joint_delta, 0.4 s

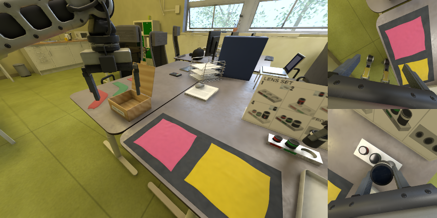R joints 62 100 -80 53 113 -70 -40, 243 -749 125, 21 -3 -98, -17 -98 0, 49. L joints 108 11 -81 72 -76 107 -115, 466 22 337, 0 0 -100, 0 -100 0, 110. Torso joints 338. Base. Camera 124 -25 498, 78 -23 -58, -28 -96 0

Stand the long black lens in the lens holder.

R481453419394598541407491 B500500500
